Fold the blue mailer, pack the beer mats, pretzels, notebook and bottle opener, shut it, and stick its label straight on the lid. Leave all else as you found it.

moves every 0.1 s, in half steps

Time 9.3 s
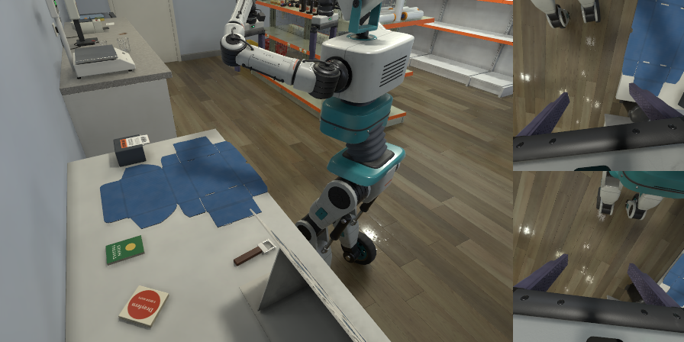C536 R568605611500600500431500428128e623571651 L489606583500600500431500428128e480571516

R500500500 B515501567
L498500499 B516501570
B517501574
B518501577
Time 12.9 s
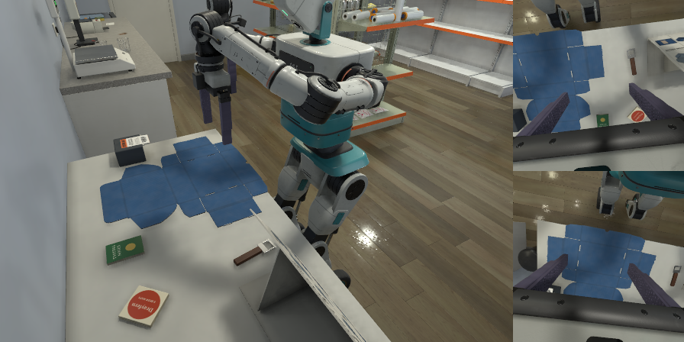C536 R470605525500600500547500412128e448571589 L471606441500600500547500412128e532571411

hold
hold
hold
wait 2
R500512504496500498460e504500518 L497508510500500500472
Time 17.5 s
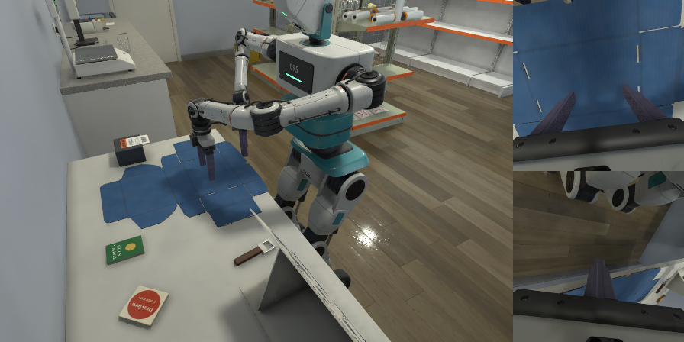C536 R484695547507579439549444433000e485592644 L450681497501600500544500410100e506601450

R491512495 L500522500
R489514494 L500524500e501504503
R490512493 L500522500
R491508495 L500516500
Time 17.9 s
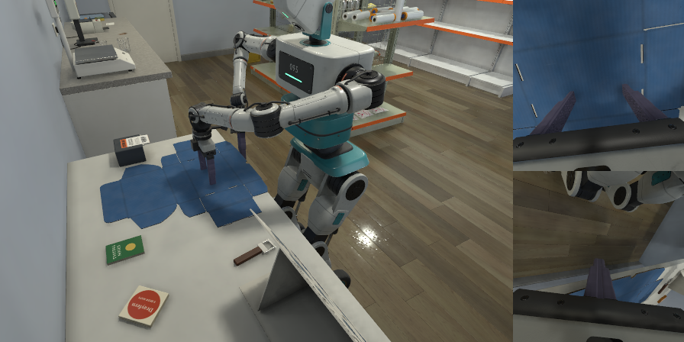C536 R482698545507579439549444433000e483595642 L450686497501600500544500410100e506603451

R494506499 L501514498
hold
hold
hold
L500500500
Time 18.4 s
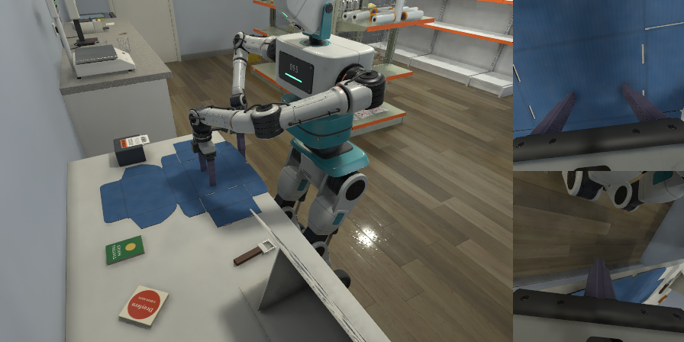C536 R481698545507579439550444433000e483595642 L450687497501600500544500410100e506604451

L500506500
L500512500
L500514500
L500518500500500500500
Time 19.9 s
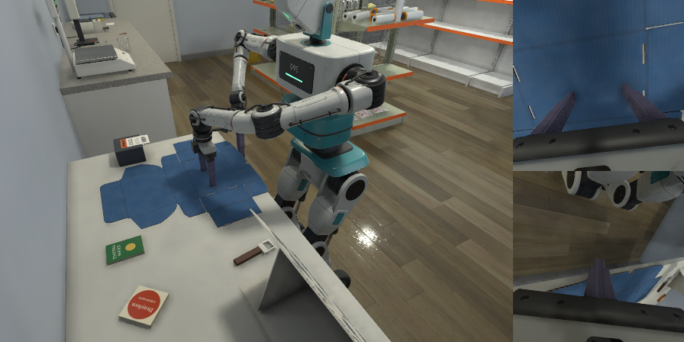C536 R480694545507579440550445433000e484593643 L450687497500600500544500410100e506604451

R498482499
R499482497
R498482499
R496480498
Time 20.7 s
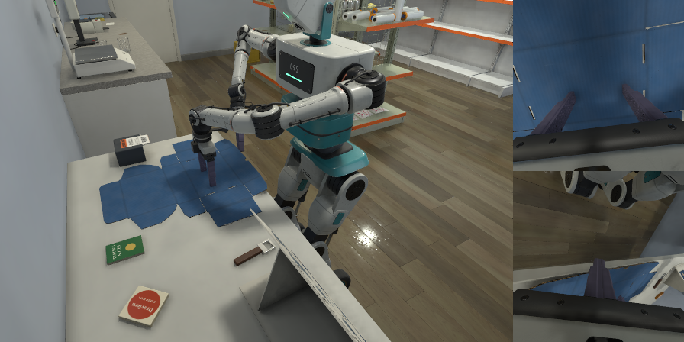C536 R480686545507580440550445433000e487589645 L449687497500600500544500410100e506604451

R489480492
R487480491
R486480488 L504518500
R484482487
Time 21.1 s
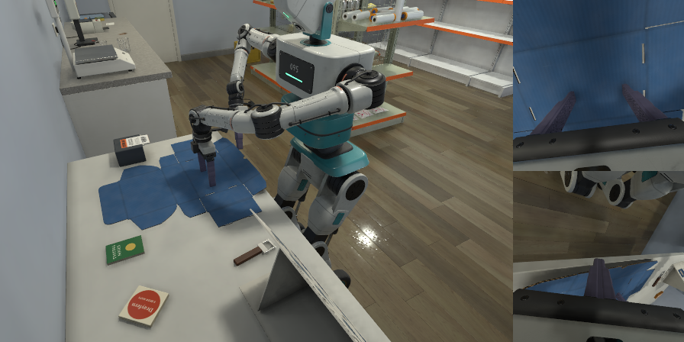C536 R479683544508580440550445433000e488587645 L449687497500600500545500410100e506604451

R482482488
R482482488
R480482487
R476484485
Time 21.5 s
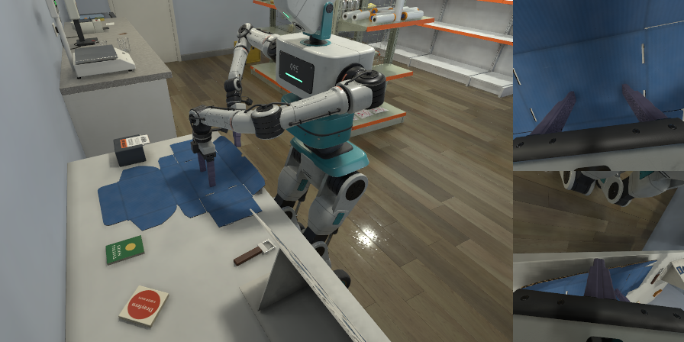C536 R476679543508580440550445433000e488587645 L449687497499600499545500410100e506604451

R476486485
R475486487
R474488488
R474488488
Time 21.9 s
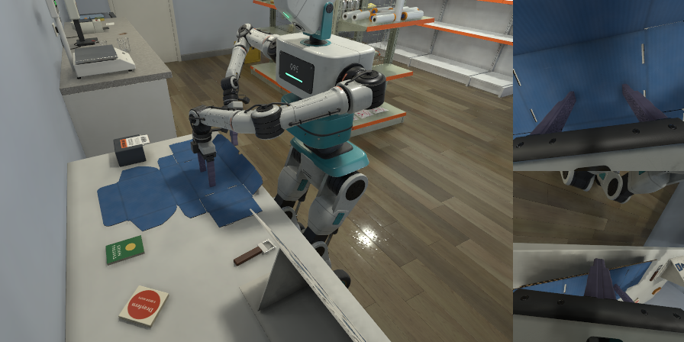C536 R473676541508579440550445433000e487587645 L449687497499600500545500411100e506604451

R476490489 L505520503
R480492491
R480494491
R478494490
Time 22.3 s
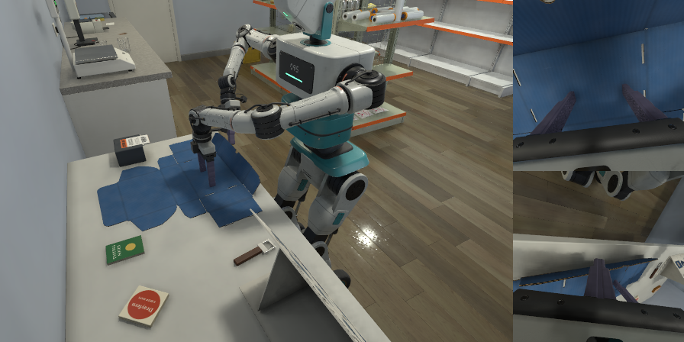C536 R470674539507579440550445433000e487588644 L449687497500600500545500411100e506604451

R476496489
R474498488 L505518503
R474498488
R473498490
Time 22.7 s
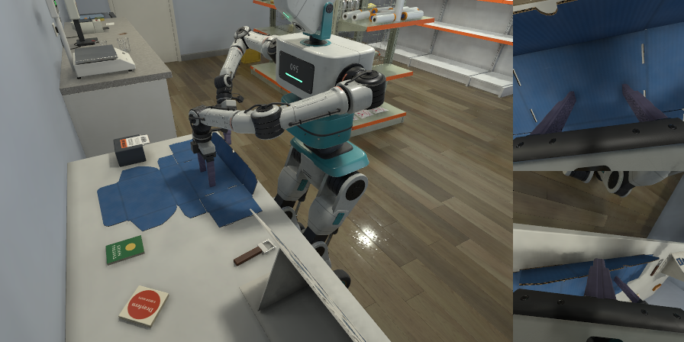C536 R466673537507579440550445433000e485590643 L449687497500600500545500411100e506604451

R473500490
R474502488
R474504488
R476502489
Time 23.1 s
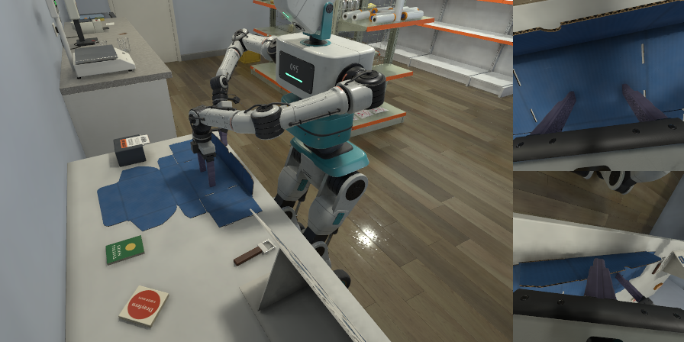C536 R462674535508579440550445433000e482592642 L449687497500600500545500411100e506604451

R475502491
R476504489
R476506489
R480510491e486502492
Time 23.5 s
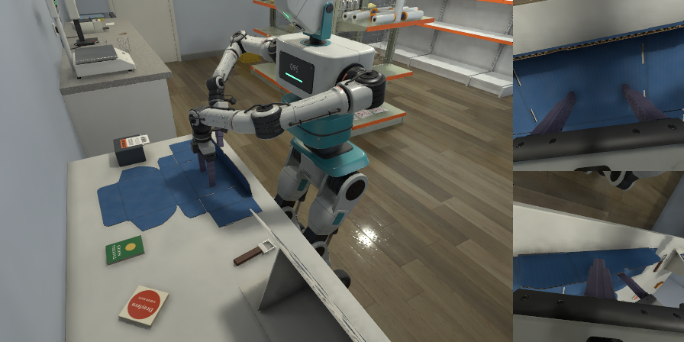C536 R458674533507579439550444434000e480594640 L449687497500600500545500411100e506604451

R483510493
R488510496
R492510498
L505520503
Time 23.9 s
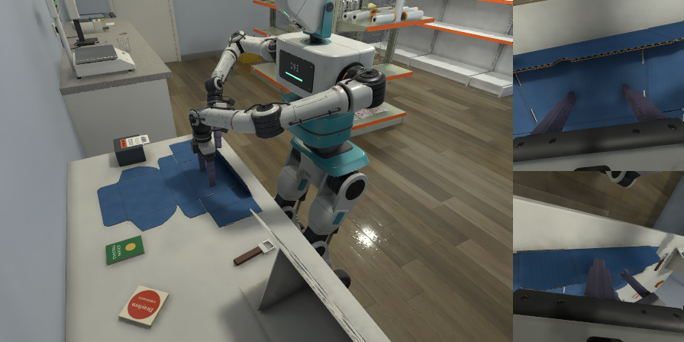C536 R457674533507579439550444434000e478594639 L449687497500600500545500411100e506604451

hold
L505518503
hold
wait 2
R500504504
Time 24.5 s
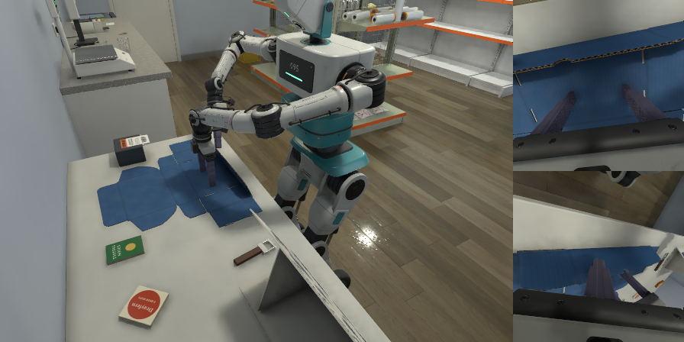C536 R457674533507579439550444434000e478594639 L449687497500600500545500411100e506604451

R505502507
R510500507
R513498509
R517498511
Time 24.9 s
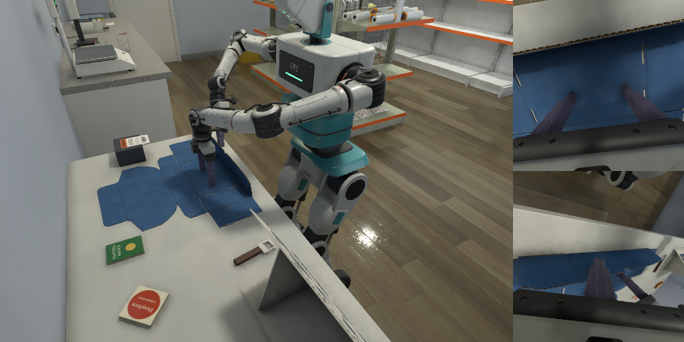C536 R460674535507579439550445433000e480592640 L449687497500600500545500411100e506604451

R517498511
R518498512
R521500511
R519504510
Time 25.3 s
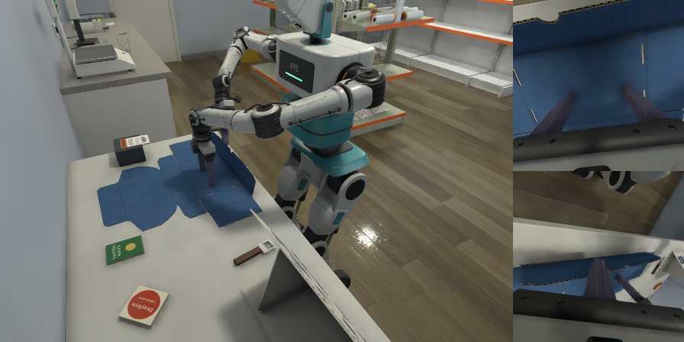C536 R465673537507579439550445433000e483590643 L449687497500600500545500410100e506604451

R518506509
R514508508
R513508505
hold
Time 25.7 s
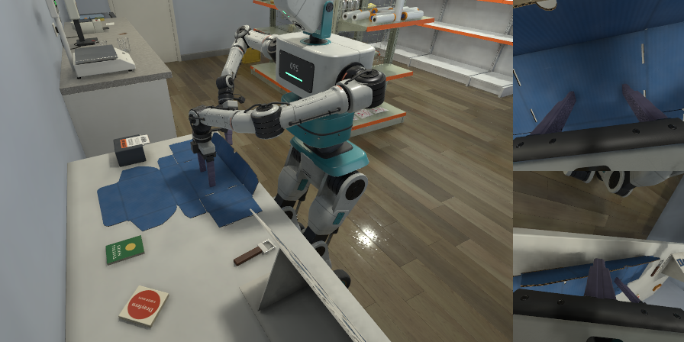C536 R468675539507579439550445433000e485589644 L449687497500600500545500410100e506604451

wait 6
R497502501
hold
R497502501
hold
hold
R498498495
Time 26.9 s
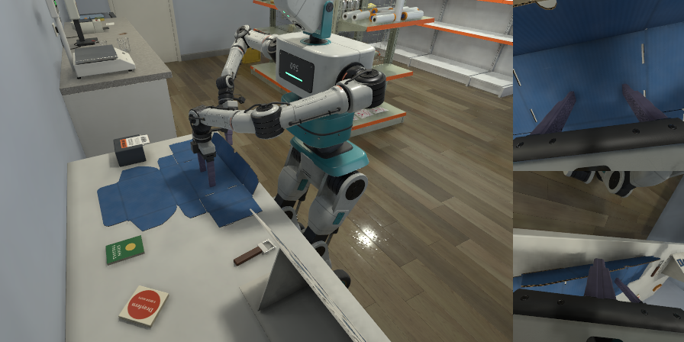C536 R468675539507579439550445433000e485589644 L449687497500600500545500410100e506604451

R499496488
R501494480
R502494476500498500500
R497494476
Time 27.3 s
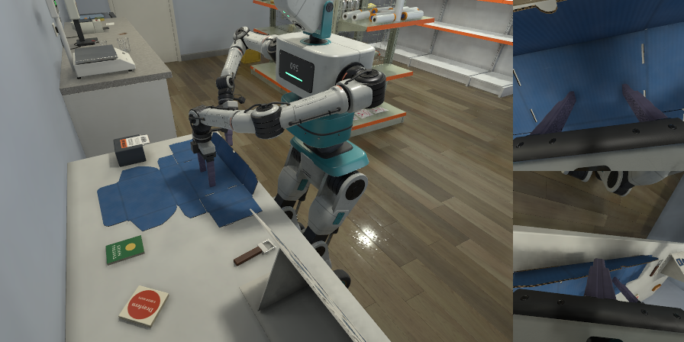C536 R468674535507579440550445433000e483590642 L449687497500600500545500410100e506604451

R494496477500496500500
R493498478
R493498478
R489498483498498499500
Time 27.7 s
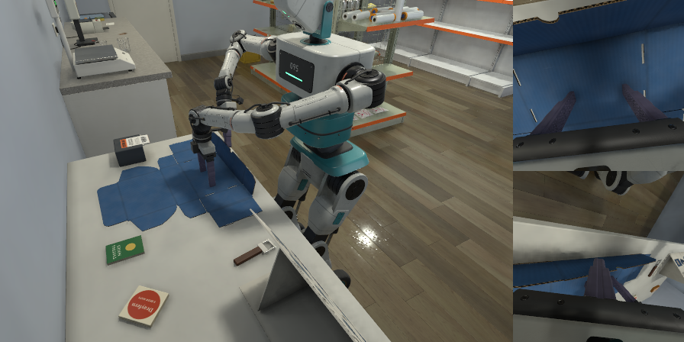C536 R468673531508580440551445434000e479593640 L449687497500600500545500410100e506604451

R484500487
R479502489
R477504488
R477504488
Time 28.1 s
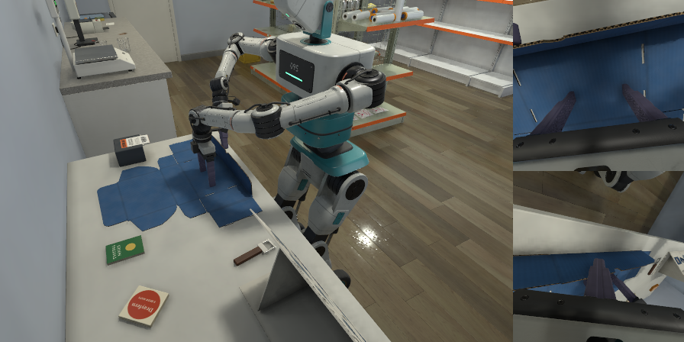C536 R464673528509579439552444435000e476595638 L449687497500600500545500410100e506604451

R477506488
R477508488
R479510489
R479514489
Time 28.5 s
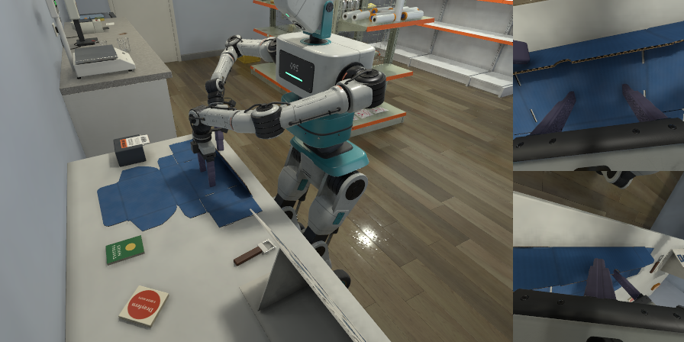C536 R460674525509579439552444435000e474598635 L449687497500600500545500410100e506604451

R479516489
R482518491
R484520491
R486520492e487504486
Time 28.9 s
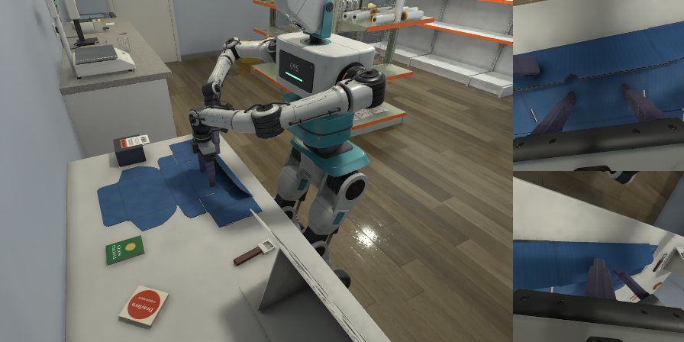C536 R456677523509579439552444435000e471600632 L449687497500600500545500410100e506604451

R488520493
R489520494502500501500
R491520495
L505520503
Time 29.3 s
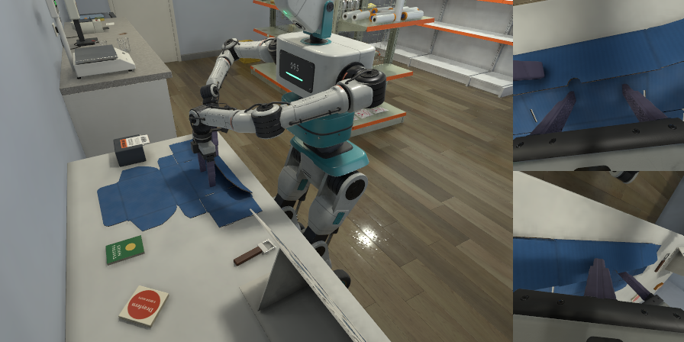C536 R454678523509579439552444435000e470600631 L449687497499600499545500410100e506604451

hold
R495514497
hold
hold
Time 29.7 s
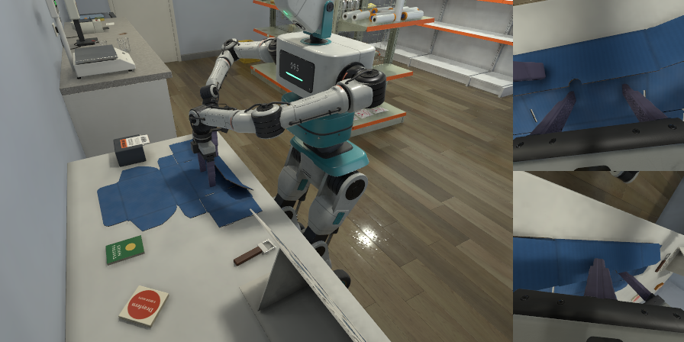C536 R454679522509579439552445435000e470600631 L449687497499600499545500410100e506604451

hold
hold
hold
hold
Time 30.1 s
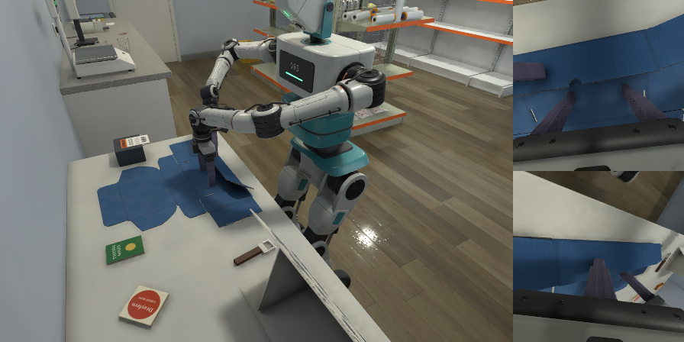C536 R454679522509579439552445435000e470600631 L449687497499600500545500410100e506604451

hold
hold
hold
hold
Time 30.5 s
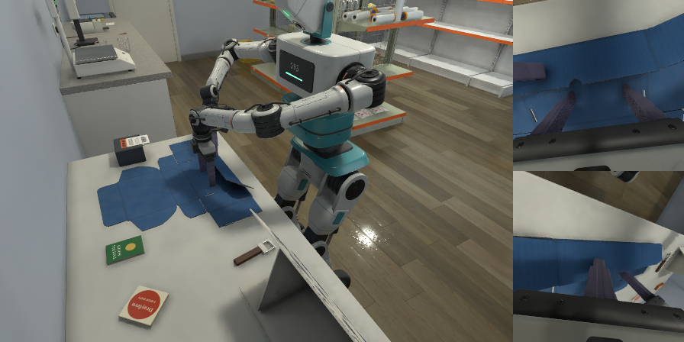C536 R454679522509579439552445435000e470600631 L449687497499600500545500410100e506604451

R498506499
R502500501
R505494503
R511490506
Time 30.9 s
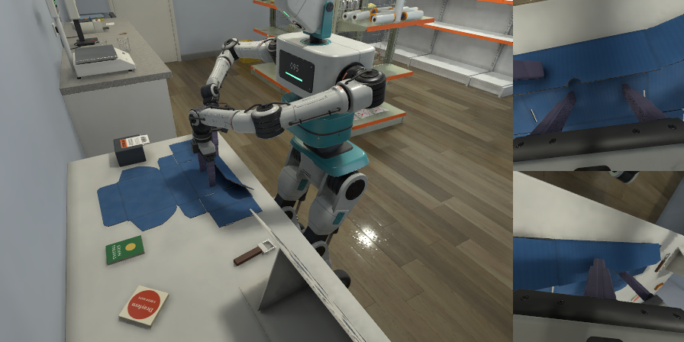C536 R455678523509579440552445435000e470600631 L449687497500600500545500410100e506604451

R514488508
R518488509 L505518503
R521488511
R523492512
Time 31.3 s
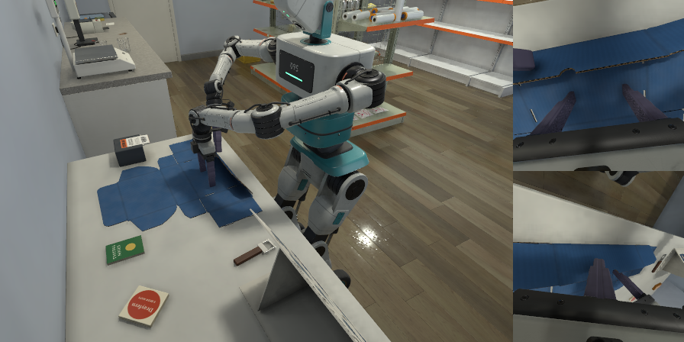C536 R459674525508579440552445435000e473597634 L449687497500600500545500410100e506604451

R523496512
R520500513
R520500513
R520500513
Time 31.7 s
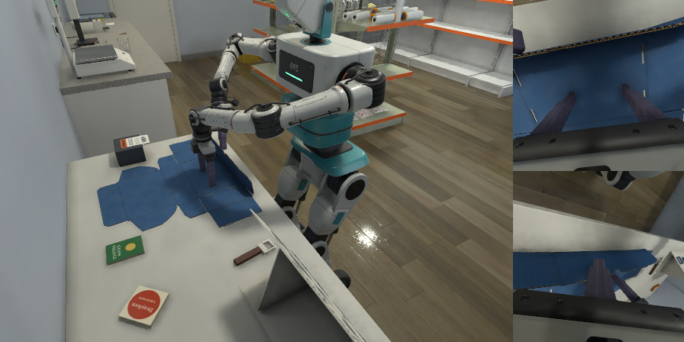C536 R464673528508579440552445435000e476595637 L449687497500600500545500410100e506604451

R519496510
R519492510
R518490509
R517490507
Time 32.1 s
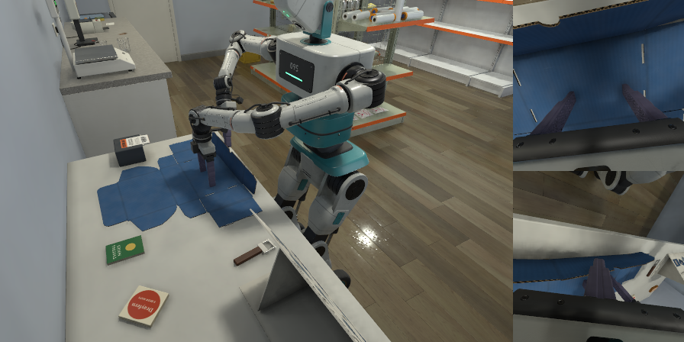C536 R468671530508579440552445435000e479593640 L449687497500600500545500410100e506604451

R513492505
R511494506
hold
hold
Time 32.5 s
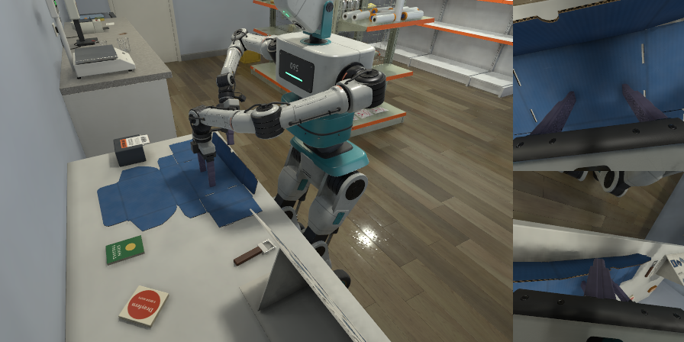C536 R471670531508579440552445435000e481591641 L449687497500600500545500410100e506604451

hold
hold
R500500500
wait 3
R494496511498504495500 L507506504501504498470
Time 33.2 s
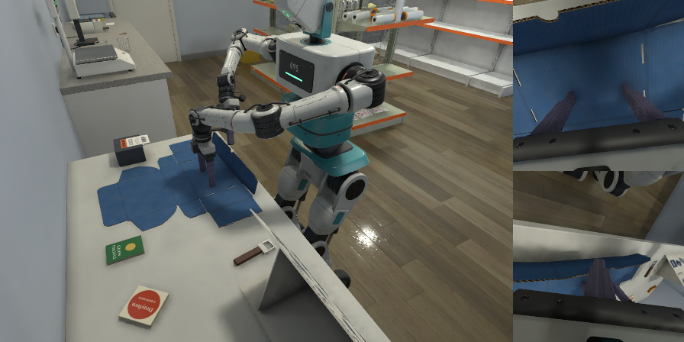C536 R471670532509579440552444435000e481591641 L449687497500600500544500410100e506604451

R490490522497510489500 L506490506500508500500
R490482535496514482500 L503468506497510501500
R487478545495518479500 L503450506497512501500
R482476550494520477500 L506452506497518501500
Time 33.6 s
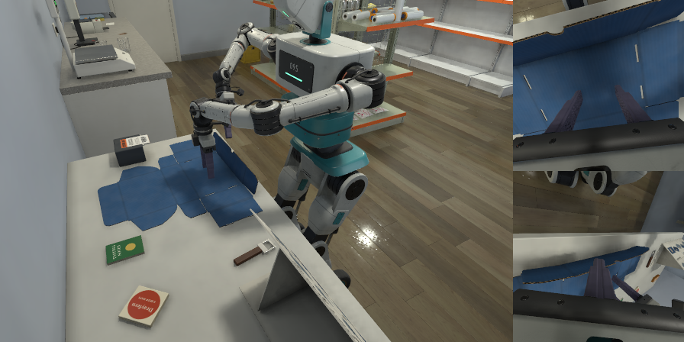C536 R468665540512576436535436431000e489586646 L450680498499600498536499407070e506600450

R480476550494522474500 L505456503496522500500
R478474549494522474500e542484516 L505462507496524500500
R479476548492522473500 L508464511496524500500e496474503
R479482543492522473500 L509468509496524500500e499474502
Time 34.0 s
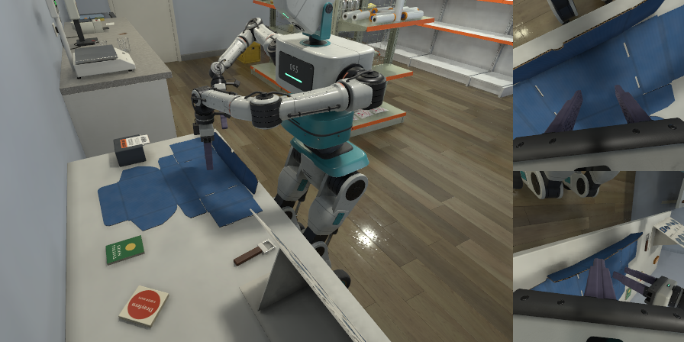C536 R463660551515569429509428432000e498582649 L452671500498600495518496402070e505595450

R477488542494522474500e518492505 L508472507495524502500e500478500
R475494541494522474500 L510478507496524503500
R475496539494522474500 L511480508496526500500
R468492538494522474500 L509480509496524500500
